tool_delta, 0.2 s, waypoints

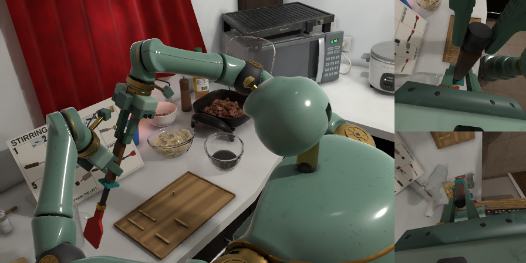R -224 487 824, -42 89 -21, 70 17 -69, 24. L -261 568 806, 24 85 46, 71 17 -69, 26. Base. Camera 1801, -4 51 86, 100 8 0

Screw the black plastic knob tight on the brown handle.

R499501500499500552476 L500500500500499500474 B500500500
